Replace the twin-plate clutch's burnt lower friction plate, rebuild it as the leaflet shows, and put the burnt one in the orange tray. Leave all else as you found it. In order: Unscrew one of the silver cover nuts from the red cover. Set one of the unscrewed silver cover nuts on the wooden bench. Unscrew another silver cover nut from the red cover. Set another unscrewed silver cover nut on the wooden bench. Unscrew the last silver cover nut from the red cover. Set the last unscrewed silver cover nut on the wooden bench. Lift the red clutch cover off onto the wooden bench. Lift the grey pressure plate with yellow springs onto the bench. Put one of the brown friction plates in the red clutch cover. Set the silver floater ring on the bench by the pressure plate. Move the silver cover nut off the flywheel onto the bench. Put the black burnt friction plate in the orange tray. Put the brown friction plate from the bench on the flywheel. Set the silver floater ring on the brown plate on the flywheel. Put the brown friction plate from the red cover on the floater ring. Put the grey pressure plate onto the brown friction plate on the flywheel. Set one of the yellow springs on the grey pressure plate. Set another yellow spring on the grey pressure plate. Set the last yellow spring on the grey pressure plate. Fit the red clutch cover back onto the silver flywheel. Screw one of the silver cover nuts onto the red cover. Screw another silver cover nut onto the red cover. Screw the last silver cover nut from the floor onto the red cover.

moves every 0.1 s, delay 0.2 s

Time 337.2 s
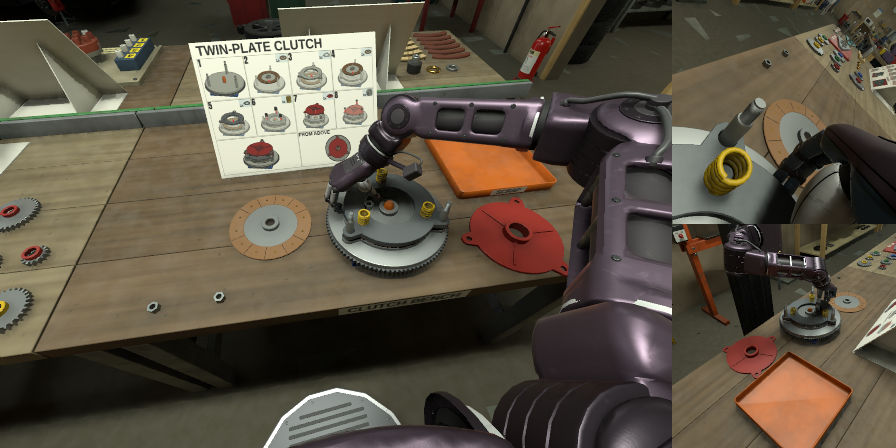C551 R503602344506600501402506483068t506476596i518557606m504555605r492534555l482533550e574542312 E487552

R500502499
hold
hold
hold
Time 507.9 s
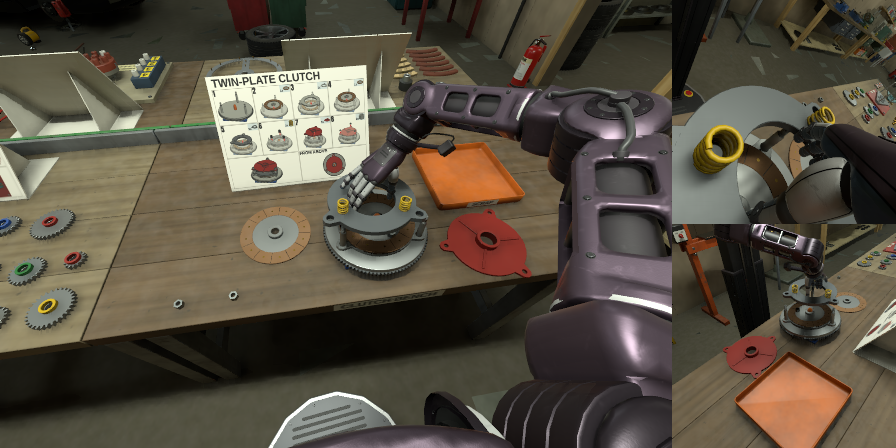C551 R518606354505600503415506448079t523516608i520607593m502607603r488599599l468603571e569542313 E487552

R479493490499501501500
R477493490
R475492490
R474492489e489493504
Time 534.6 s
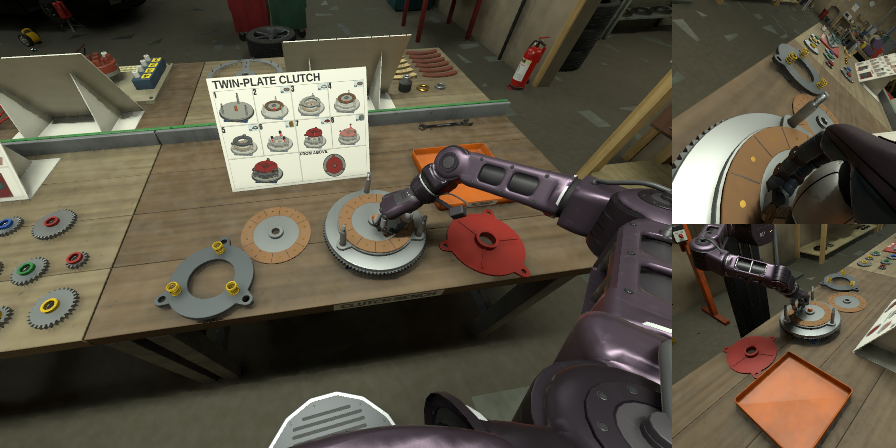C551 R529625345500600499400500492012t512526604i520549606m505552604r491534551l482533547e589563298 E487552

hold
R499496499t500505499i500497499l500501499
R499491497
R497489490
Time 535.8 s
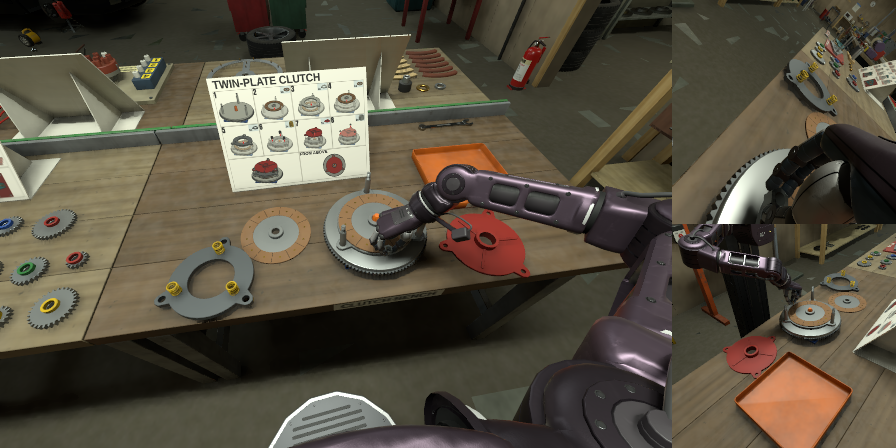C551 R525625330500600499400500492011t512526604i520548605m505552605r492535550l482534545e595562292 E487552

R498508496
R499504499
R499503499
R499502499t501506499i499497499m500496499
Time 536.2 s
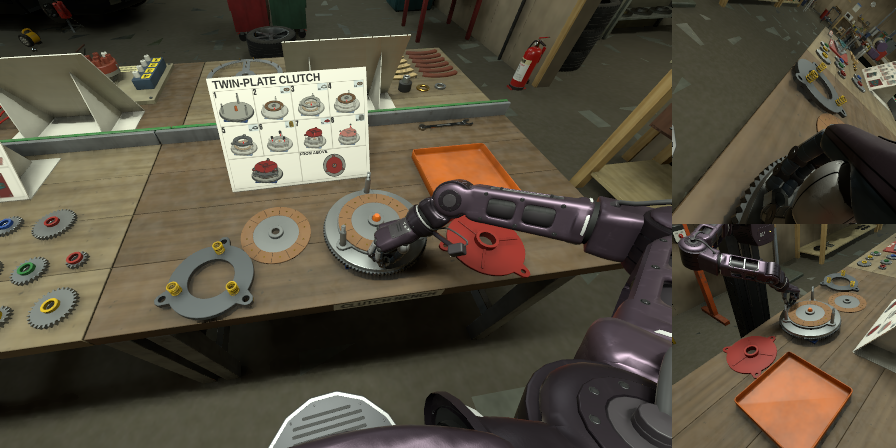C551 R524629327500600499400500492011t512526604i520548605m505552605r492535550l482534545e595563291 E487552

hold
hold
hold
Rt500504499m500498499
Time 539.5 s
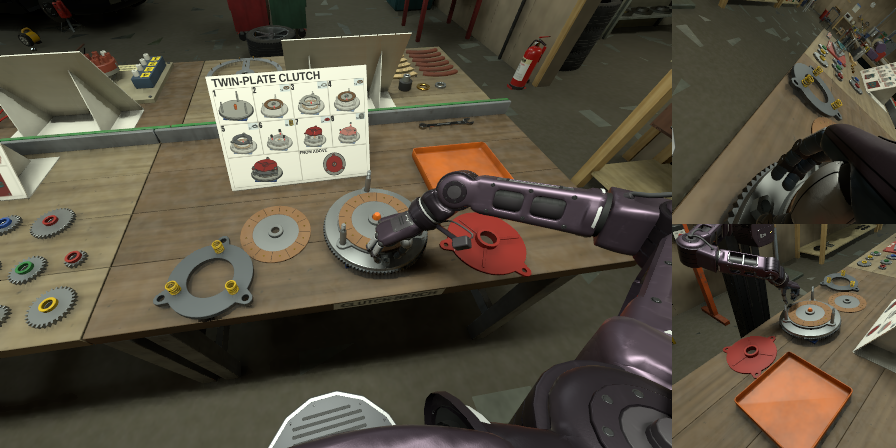C551 R524623327500600499400500492028t512519605i520560605m506560605r492534555l482533550e596560291 E487552

R497482522500505500500
R496489526500510500500
R497494529500513499500
R497496530500514499500
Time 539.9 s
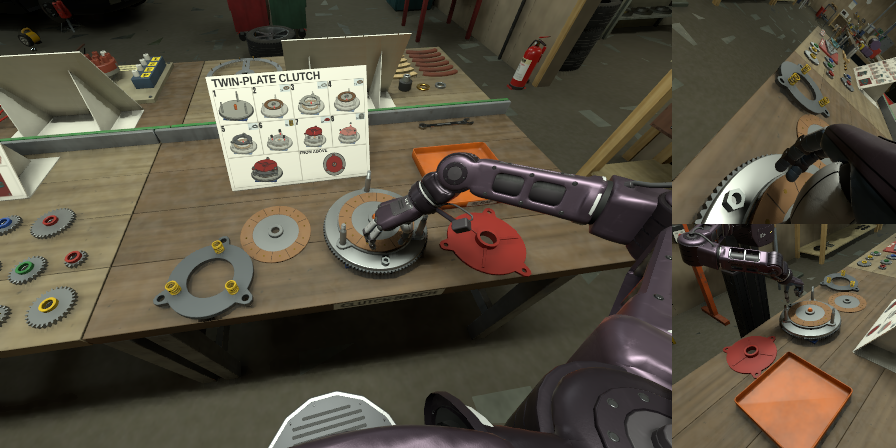C551 R524617334499600499400499497049t512509605i520570605m506570605r492534555l482533550e594558293 E487552

R496497529500514500500
R495499528501513500500
R496503528501511500500
R497507527501509500500
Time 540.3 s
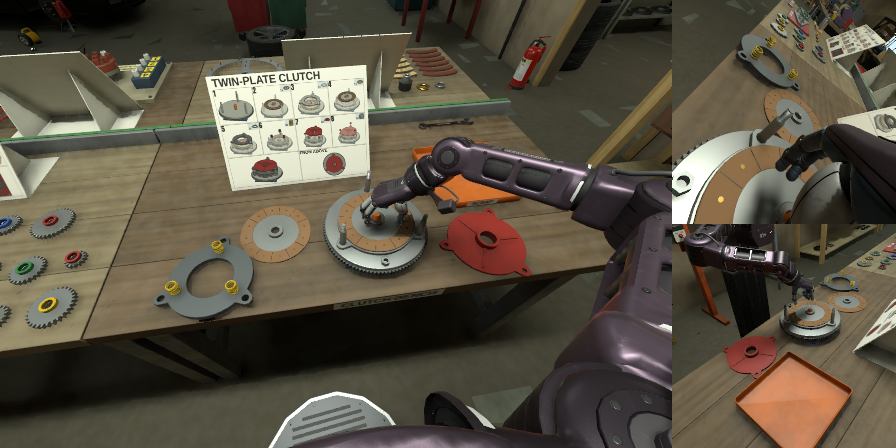C551 R522616348500600498402500518050t512508605i520571605m506570605r492534555l482533550e590559298 E487552

R497509517500506500500
R498508507
R498508500
R498508499
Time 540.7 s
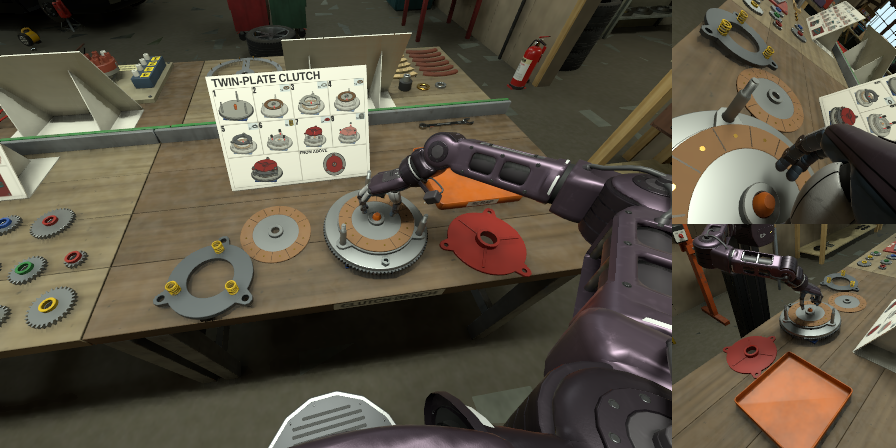C551 R522619355499600498404500527050t512508605i520571605m506570605r492534555l482533550e586561302 E487552

R499508499
R499507499
R499504499
hold
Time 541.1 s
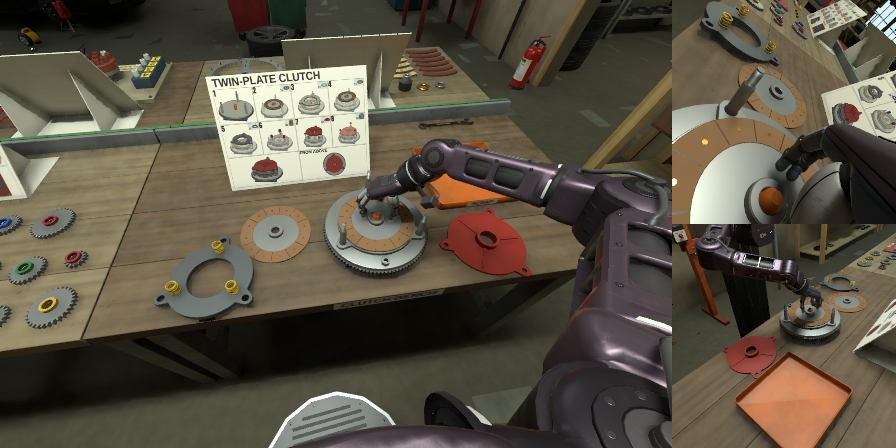C551 R522623355499600498404500527050t512508605i520571605m506570605r492534555l482533550e585562302 E487552

hold
R500501499
R500503499
R499503500
R498502500
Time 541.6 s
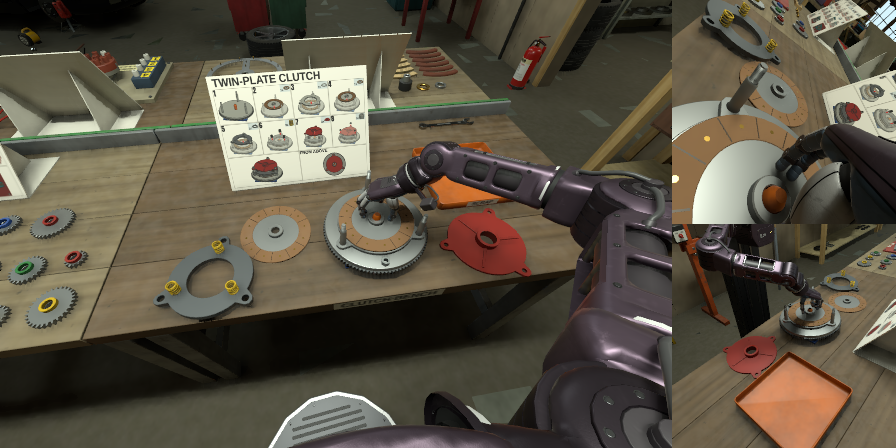C551 R522624356499600499404500527050t512508605i520571605m506570605r492534555l482533550e585563302 E487552

R499502499
R500503499e500498500
hold
hold
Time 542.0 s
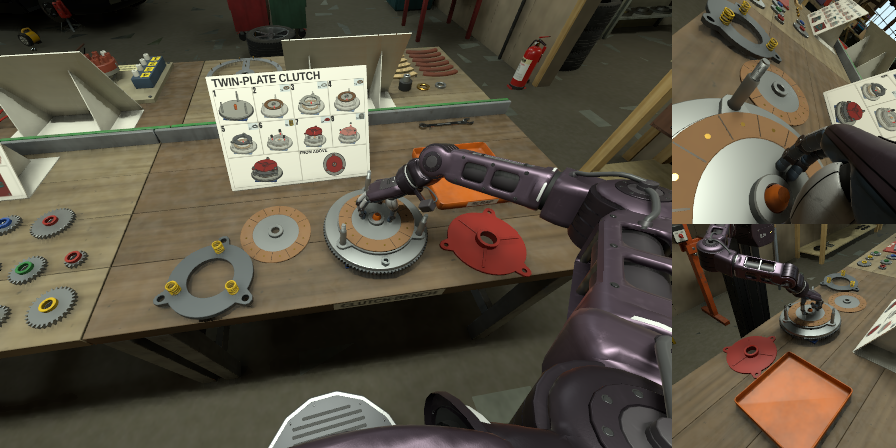C551 R521624356499600499404500527050t512508605i520571605m505571605r492534555l482533550e585563302 E487552

hold
Rt500505500i500495500m500495500
hold
Ri500495500
Ri500495500m500495500
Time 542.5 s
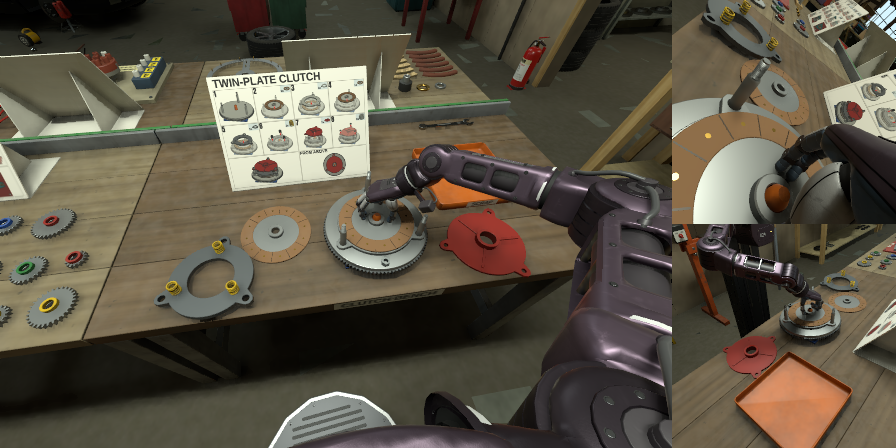C551 R522625356500600499404500527046t512509605i520567605m506568605r492534555l482533550e584563303 E487552

Ri500495500m500495500
Rt500505500i500495500m500495500
Ri499500500m500495500
Rt500505500m500501500
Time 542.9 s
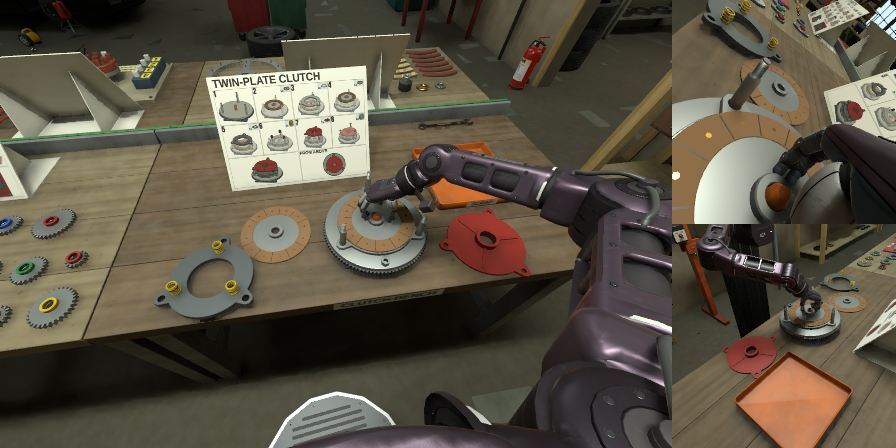C551 R522625356500600499404500527041t512510605i520563606m505563605r492534555l482533550e584563303 E487552

Rt500505500i500501500m500501500
Rt500506500
hold
Rt500506500
Rt500506500
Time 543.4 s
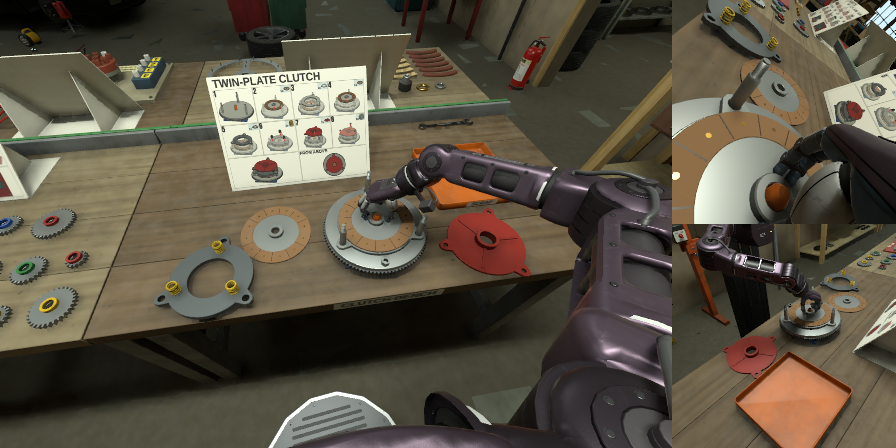C551 R522625356500600499404500527038t512513605i520564606m506564605r492534555l482533550e584563303 E487552

Rt500507500
hold
Rt500507499
Rt500508499
hold
R499502499i499496499m500497499
Rt502516496i499491498m500493498r500500498l501501499
R499501499t503525493i499487498m499489497l501500498
R499499499t503526492i499487498m499488497r500500497l501500498
Ri499487497l500500498
R499498499r500500498l500500498
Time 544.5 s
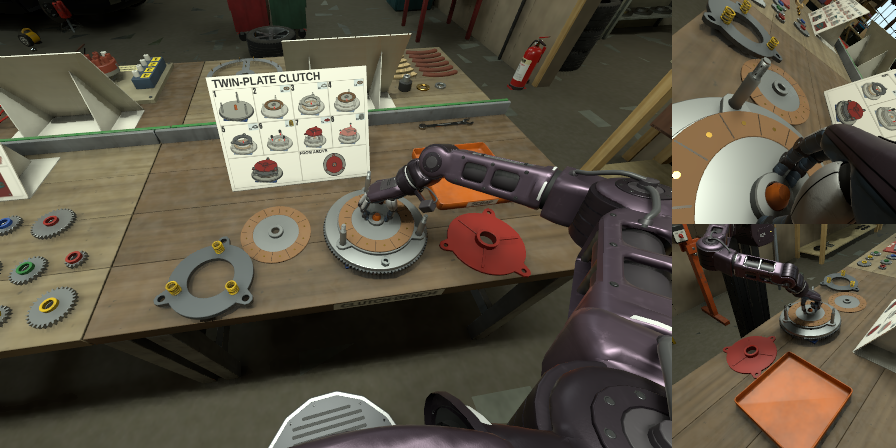C551 R522625356500600498404500527032t512518605i520563606m505562605r492534553l483533548e584563302 E487552

R499497499t502518495i499491498m500493498r500500498l500500498
R499496499r500500498
R499495499t502521494i498490498m500491497r500500498l500501498
R499494499t502523494i498488498m500490497r500500498
Rt503525492i498487497m500489496r500501498l500501498
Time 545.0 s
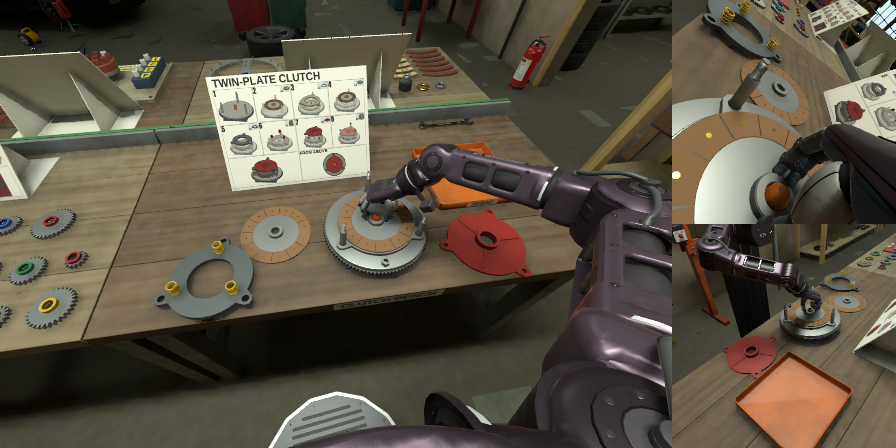C551 R522625355500600498404500527033t512518605i520563605m505562605r492534551l482533546e585563302 E487552

R499496499i499487497r500501498
Rl500501499
Rr500501499l500501499
hold
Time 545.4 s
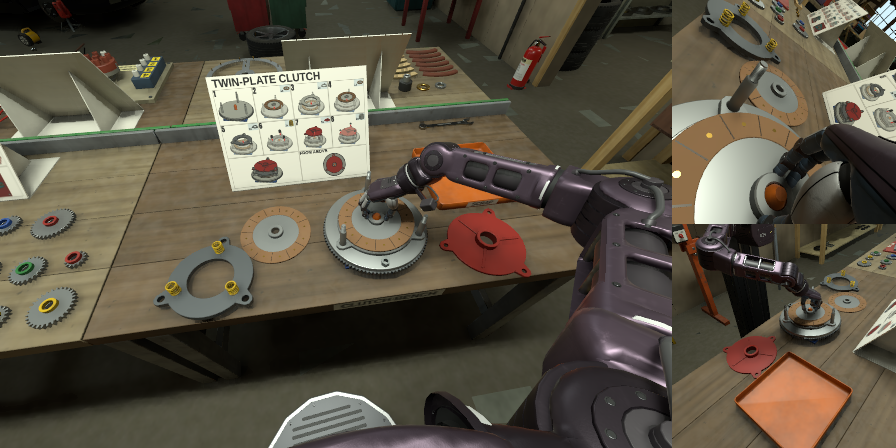C551 R522624356500600498404500527032t512518604i520563605m505562605r492534548l482534544e585562302 E487552

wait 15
R499497498
R499496498
R499495498
R499494499t502525492r499501499
R499492499
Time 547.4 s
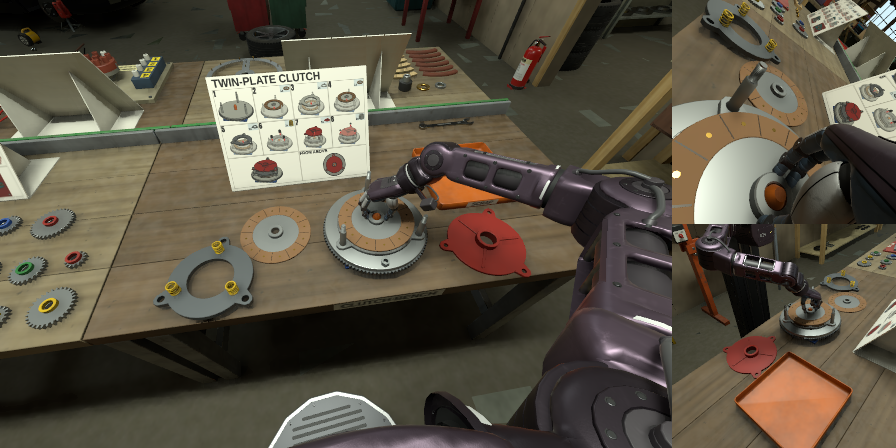C551 R522623355500600498404500527032t512518604i520563605m505562605r492535547l482535543e585562302 E487552

R499491499
R499492499
R499493499
R499492499
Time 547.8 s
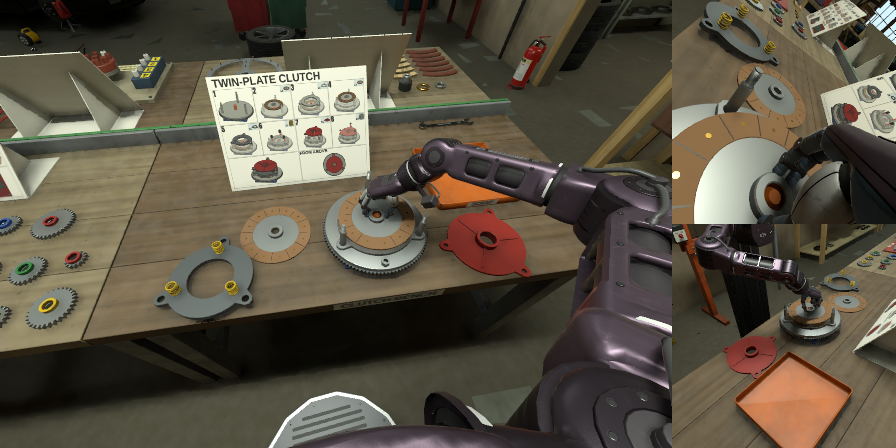C551 R522621356500600498404500527032t512518604i520563605m505562605r491536547l482535543e585561302 E487552

R499492498
R499492498
R500493499
R500493499
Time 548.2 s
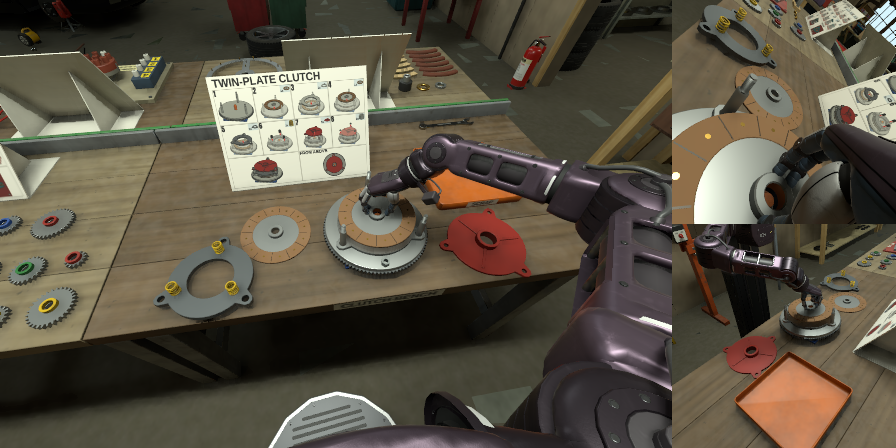C551 R522619356499600498404500527032t512518604i520563605m505562605r491536547l482535543e585561302 E487552

R500494499
R499495499
R499496498
hold
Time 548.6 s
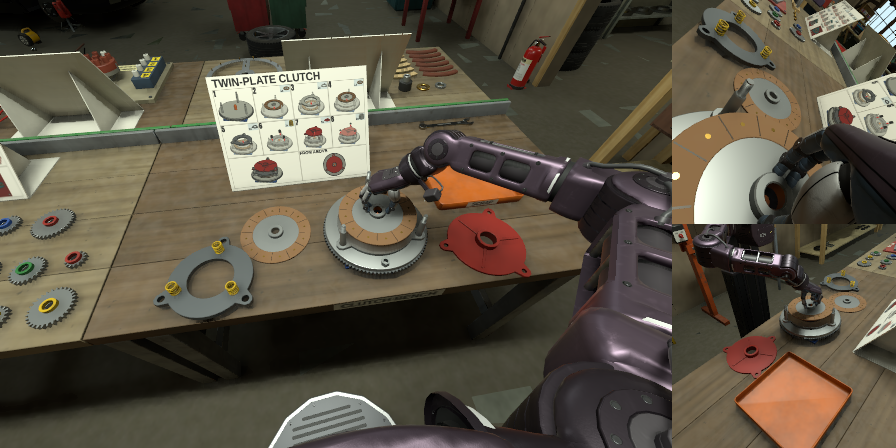C551 R522617356500600498404500527032t512518604i520563605m505562605r491536547l482535543e586560302 E487552

hold
R499497499
hold
hold
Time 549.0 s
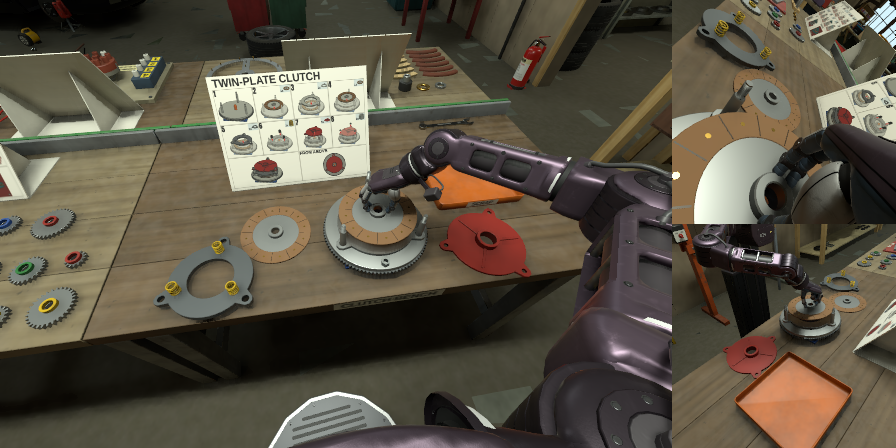C551 R522617356500600498404500527032t512518604i520563605m505562605r491536547l482535543e586560302 E487552

R499497498
R499496498
R499493498
R499491499
R499490499
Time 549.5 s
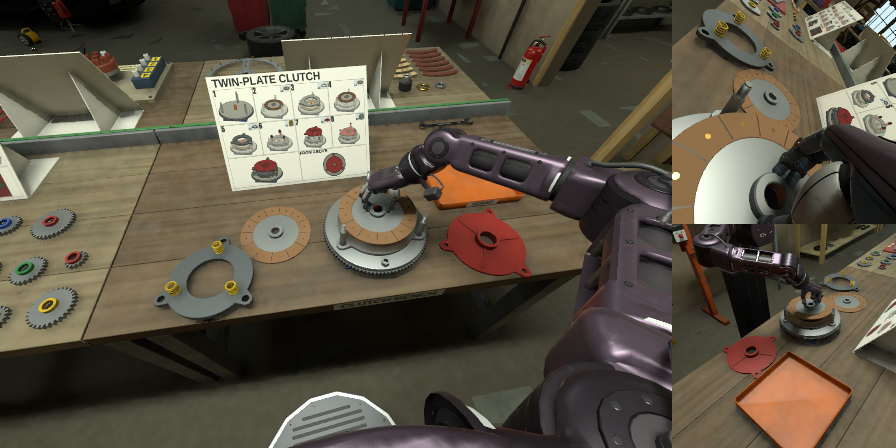C551 R522617356499600498404500527032t512518604i520563605m505562605r491536547l482535543e586560302 E487552

R500489498
R499488498
R499488498
R499488498
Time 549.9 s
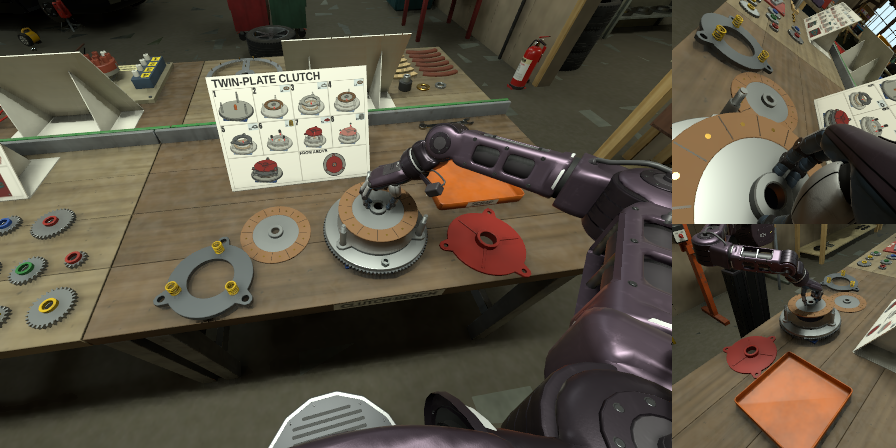C551 R522613355500600498404500527032t512518604i520563605m505562605r491536547l482535543e586558301 E487552

R499488499
R499488499
R499488499
R499489498
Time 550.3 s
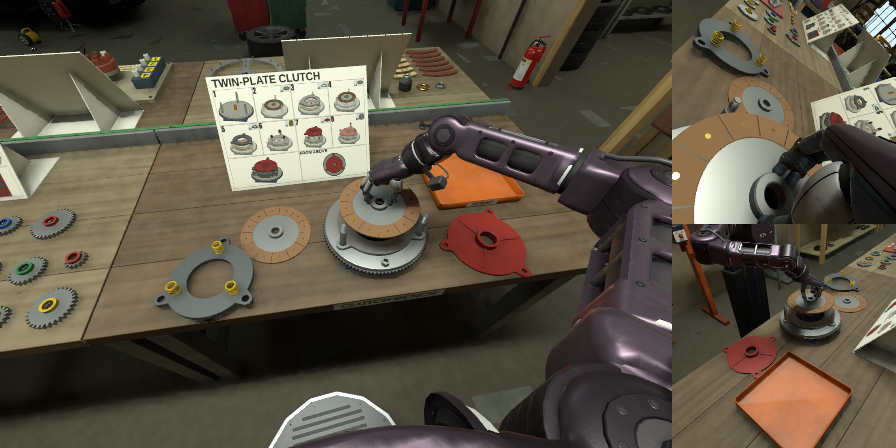C551 R522609356500600498404500527032t512518604i520563605m505562605r491536547l482535543e587557301 E487552

R499491498
R499493498
hold
R499496499
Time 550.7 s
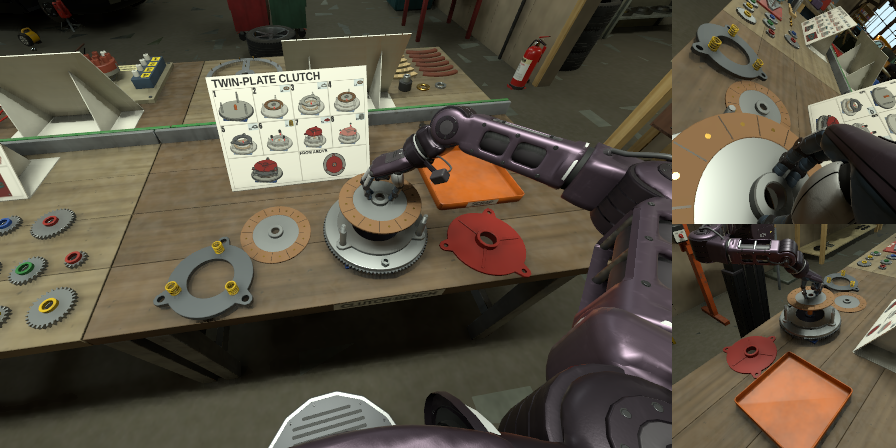C551 R522606355500600498404500527032t512518604i520563605m505562605r491536547l482535543e587556301 E487552

hold
hold
hold
R501498498
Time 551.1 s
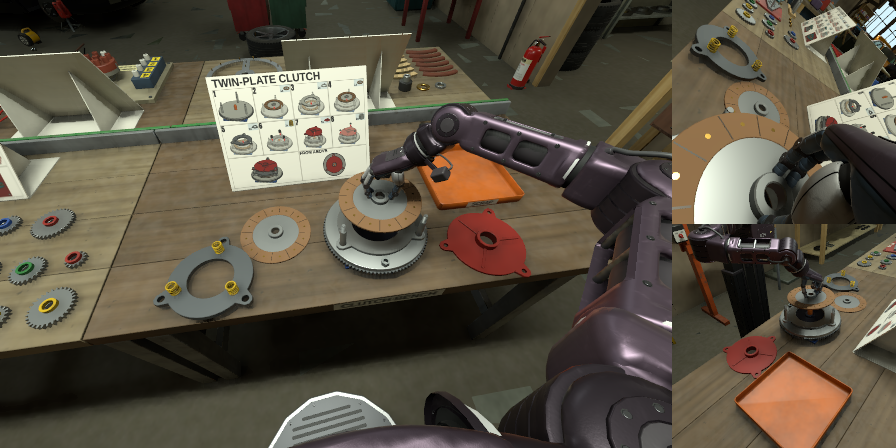C551 R522605356499600498404500527032t512518604i520563605m505562605r491536547l482535543e587556301 E487552

R503498498
R506497498
R510496498500501500500
R513497498
R516497497501502500500
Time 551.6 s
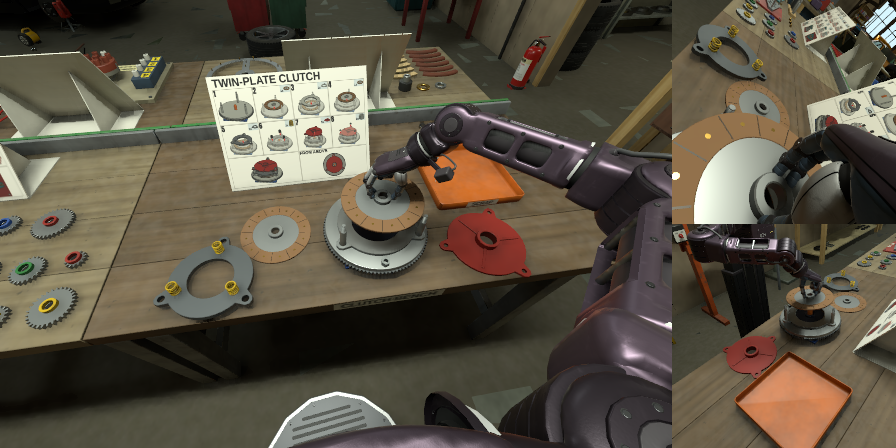C551 R524605355499600498404500527032t512518604i520563605m505562605r491536547l482535543e588556300 E487552

R519497498
R522496498500503500500e510495490
R525496498e510495489
R526496498500503499500e511496487
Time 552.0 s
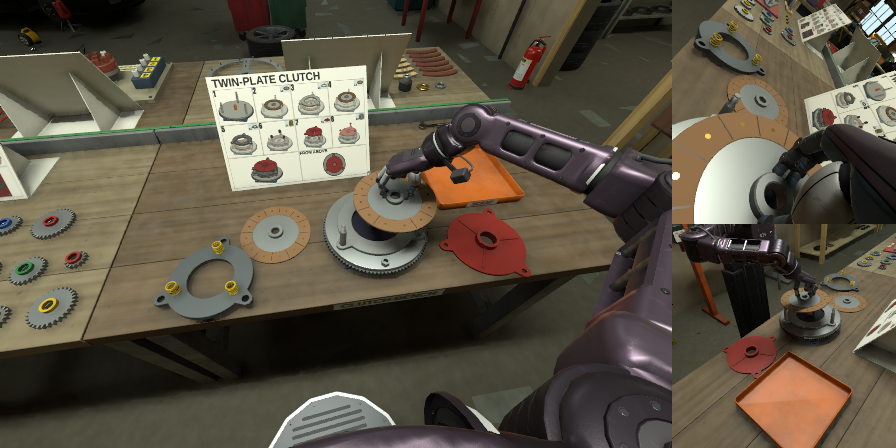C551 R532605355499600499405500530032t512518604i520563605m505562605r491536547l482535543e592555296 E487552

R528496497500503499500e511497486
R529496496500503500500t503524493i498486497e511497486
R530496496500503500500
R532497496500504500500
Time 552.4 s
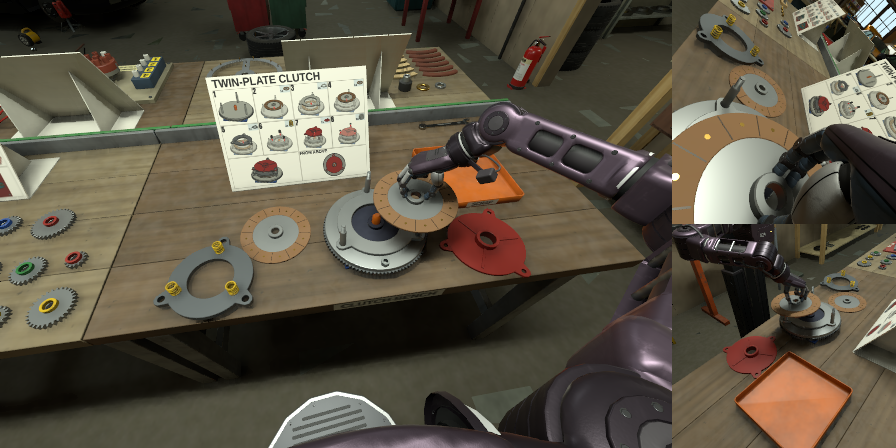C551 R544604354499600499406500534032t512518604i520563605m505562605r491536547l482535543e596554290 E487552

R533497496500504500500
R534498496500504499500
R534499496500503499500
R535500496500503500500
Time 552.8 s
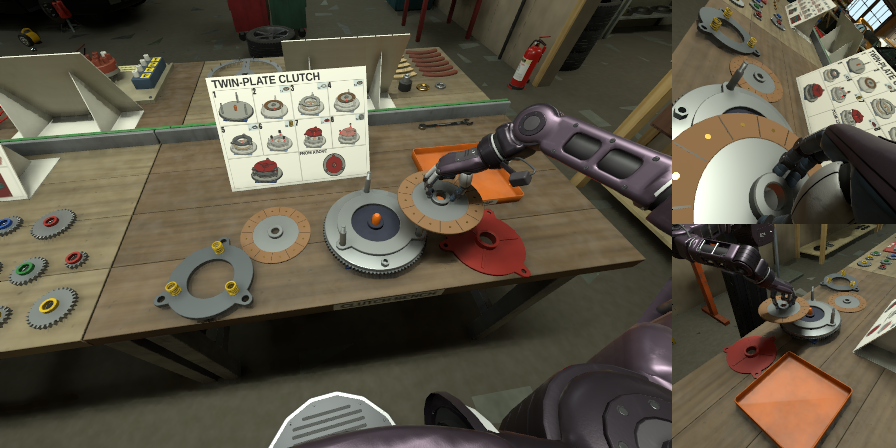C551 R558604353499600499408500539032t512518605i520563605m505562605r491536547l482535543e600553284 E487552

R535501495500504500500
R535502495500504500500
R533506494500503499500t503523492m500489497
R531512495500503500500t501509497i500495499m500494500
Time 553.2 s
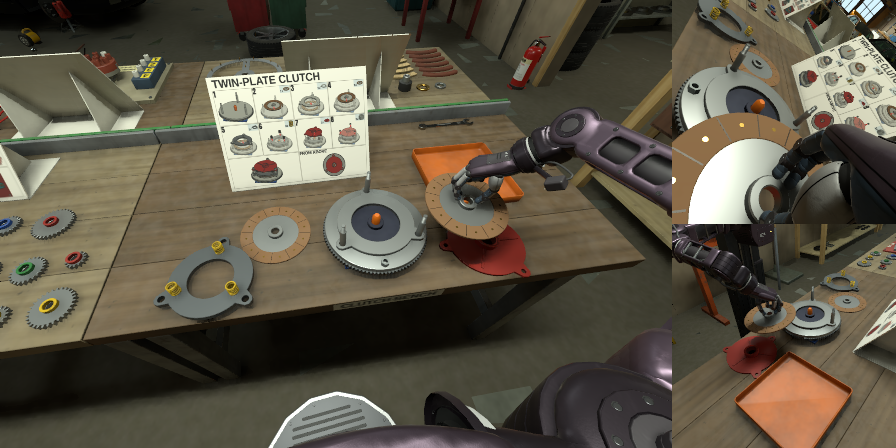C551 R573605352499600499410500544004t514536600i519552603m505553602r491536547l482535543e603553279 E487552

R528516495500503500500t498487507i501503503m500502504r501498509l501498507
R526517496500504499500t498487507m500501504
R522519496500503499500t499492505i501500502m500499503
R517521497500503500500t500501501i501495500m500496500
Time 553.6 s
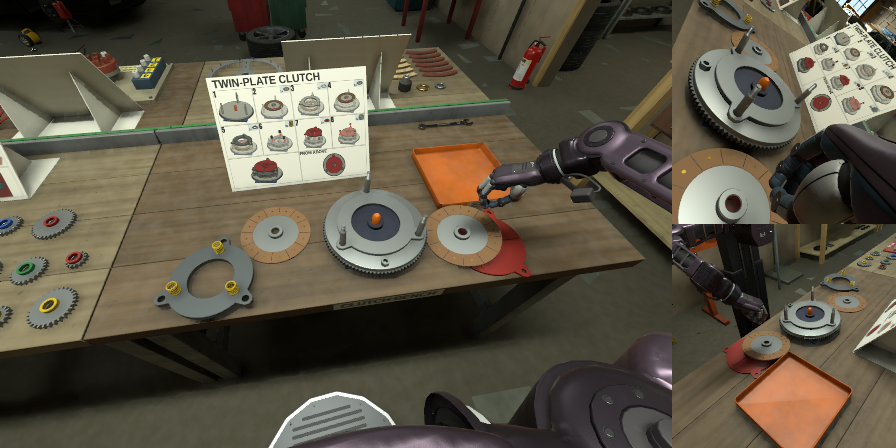C551 R585611350499600499412500548007t513533603i519552605m505552605r492534553l482533548e604553277 E487552

R512522497500503500500t500505500i500494499m500494499l500500501
R508522497t500505500i500494500m500494500
R505520498500502499500i500495500
R502518499500502499500t500502500i500495500m500496500
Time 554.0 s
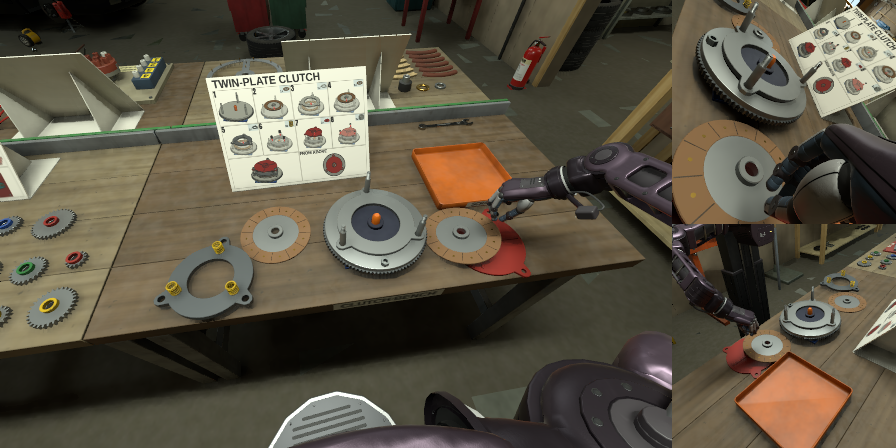C551 R591620349499600499414500551000t513535605i520547605m505545605r492534556l482533550e604555277 E487552

R500514499500502500500t501508497i499496498m500496497r500500499
R500512499t502517493i498492496m500492495r500500497l500500498
R500508500500501500500t503525488i497489495m499489494
R499505500l500500498
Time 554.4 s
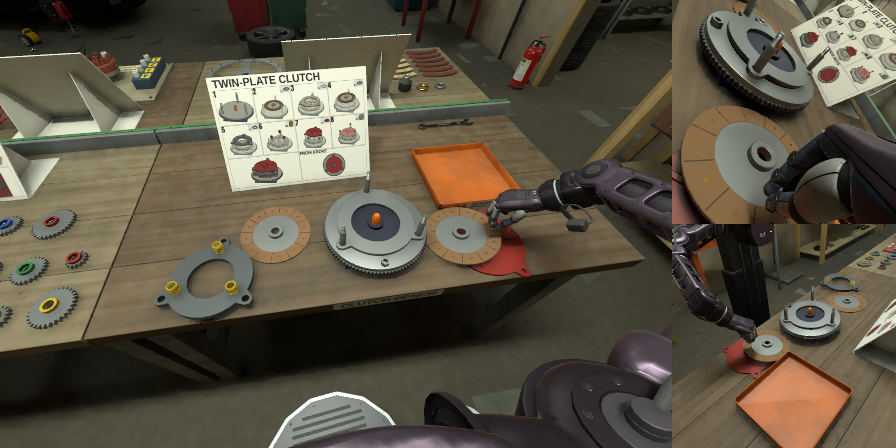C551 R592627349499600499415500553000t513538604i520543605m505542604r492534555l482533550e603557278 E487552

Rr500500498l500500498
Rt501517492i496491496m498492495r500500498
R499499499t501515493i496492497m498492496r500500498l500500498
Rt502517492i497491496m499492495r500500498l500500498
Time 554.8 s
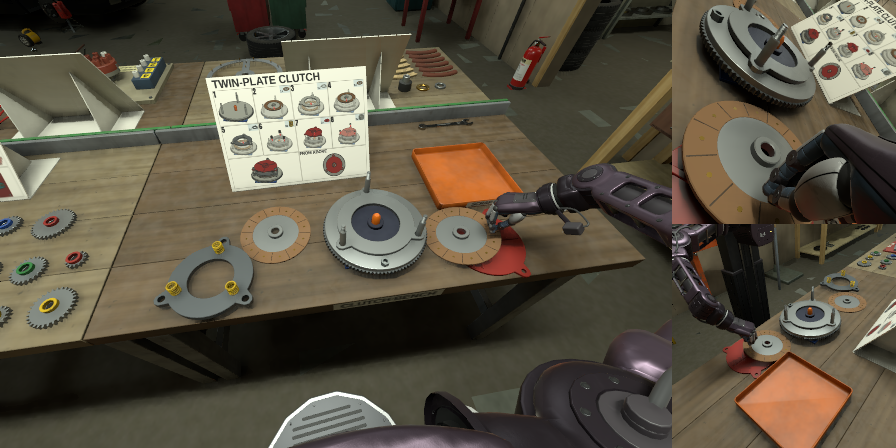C551 R592628349499600499416500554000t514541603i521543605m506541605r492534552l482533547e603558279 E487552

Rt503518490i497489495m501492495r500500498
Rt503517491m501493496r499500498l500501498
Rt503518490m501493496r499501498
R498497499t503513493i498492496m502495497r500501499
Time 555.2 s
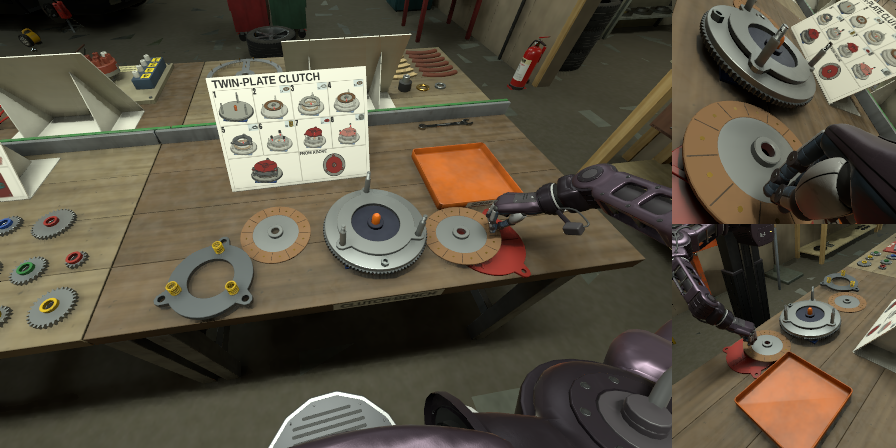C551 R592628349499600499416500554000t512543602i520542605m503539603r492534550l482533545e603558279 E487552

R498493498t502499499i500501499m501504500r500500502l501499502
R498490497t499482502i501513501m501516502r500499506l500499503
R498489496t498477503i500513500m500517502r500499504
R498492497m500517503r500500503
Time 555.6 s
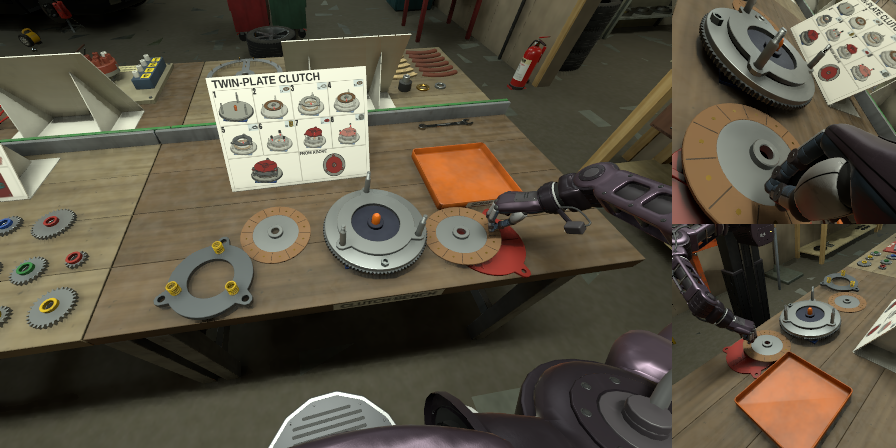C551 R592626348499600499416500554000t514542601i520548606m505542602r492534551l482533546e604557278 E487552

Rr500500502l500500501
R498498499l500500501
Rt500498500m500501500r500500502l500500501
R499499500l500500501
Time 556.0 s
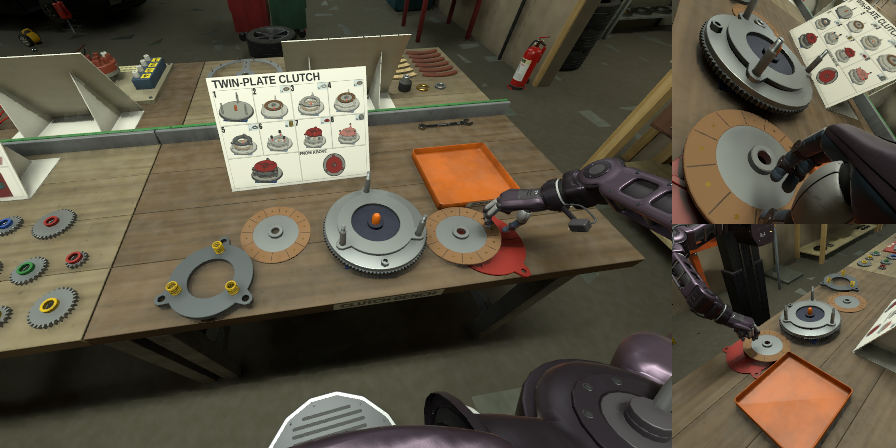C551 R591624347499600499416500554025t512521605i520559606m505558605r492534554l482533547e604556277 E487552

Rl501500502
hold
Rl500500501
Rt500497501i499504501m500497498
Rt500487501i498514501m499486488
Rt500477500i495524500m499480475
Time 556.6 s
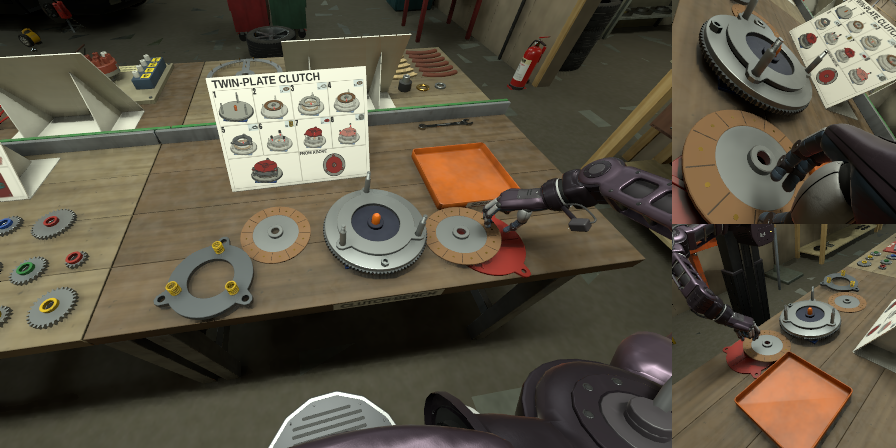C551 R591624347499600499416500554027t512519605i520560606m505558605r492534556l482533550e604556277 E487552

Rt500474498i494524497m500484467
Rt500481497i494516496m501491473
Ri497506498m501497485
hold
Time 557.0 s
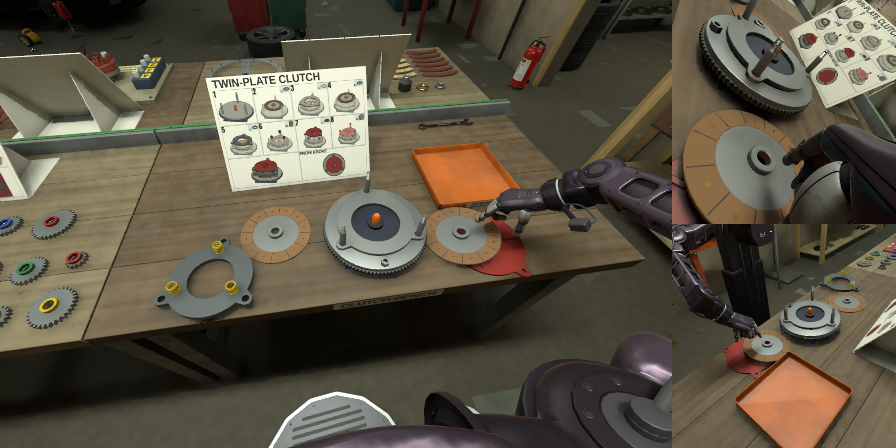C551 R591624347499600499416500554056t512493604i514585605m505537570r492534556l482533550e604556277 E487552

Ri500503499m500500496
Rm500501497
hold
R497497498t500509501i500495501
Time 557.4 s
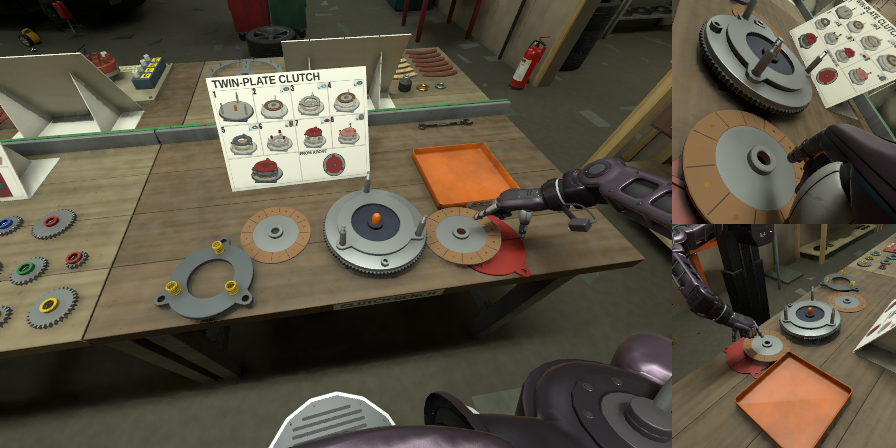C551 R591624347499600499416500554061t512489603i513589604m505536563r492534556l482533550e604556277 E487552

R486486493500495500500t500517501i500488501
R474474488500491500500i500488501
R467468484500489500500t500513500i500488500
R466468483500488500500t500514500i500488500
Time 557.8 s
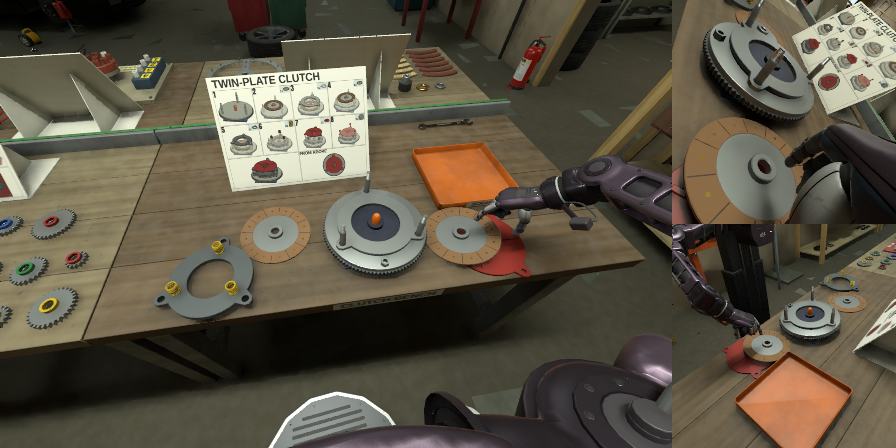C551 R588620346499600499413500550044t512501604i513579605m505537562r492534556l482533550e605555275 E487552

R462472483500488500500t500513500i500488500
R458477484500488500500t500505500i500489500
R455486484500487500500t500501500i500495500
R453492484500486501500t500501500i500496500
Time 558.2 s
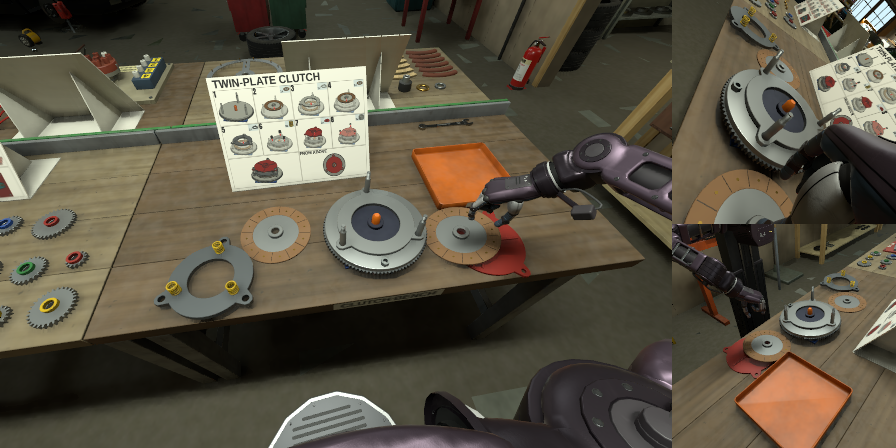C551 R571608339500600499406501533020t512517604i513563605m505537562r492534556l482533550e607551270 E487552

R454496485499486501500t501500500
R455498485499486501500t501505499i501493499m500500498r500500498l500500499
R453500484500485500500t500502500i500498500m500499500r500500499l501500500
R453502485500486500500t500506499i500494499m500500499r500500499l500500499e492504520
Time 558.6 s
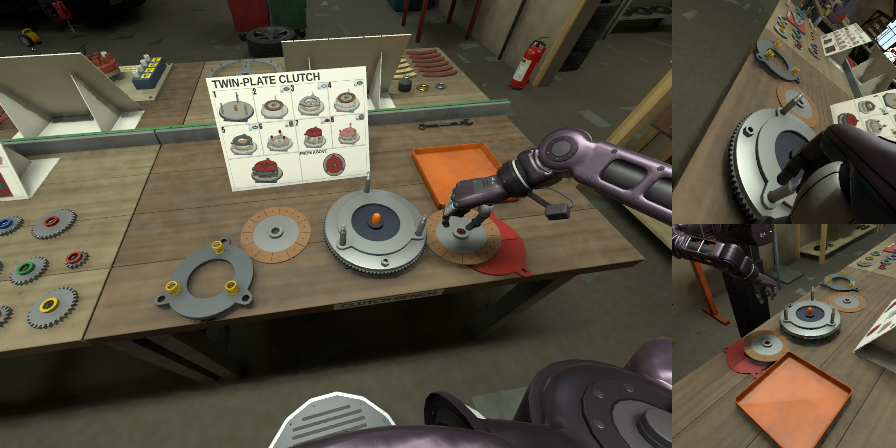C551 R555605333500600499401500516018t513517604i513560605m505537562r492534556l482533550e606551272 E487552

R454507488500489501500t499499500i499503500m500500501r500500501l500500501e489504523
R454513492500492501500
R456520496500494500500
R460523499499495500500t500499501
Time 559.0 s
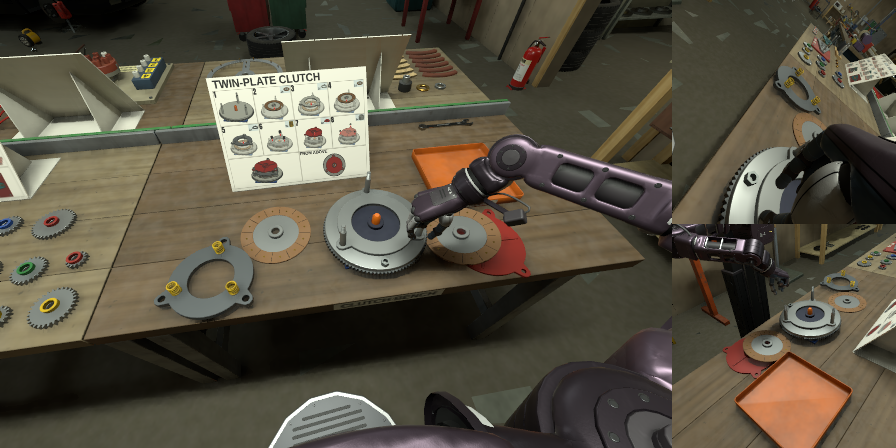C551 R534608328500600499400500497015t512520604i513558605m505536562r492534555l482533550e601554283 E487552

R475522500500497500500
R491518499
R499516498
R500516499
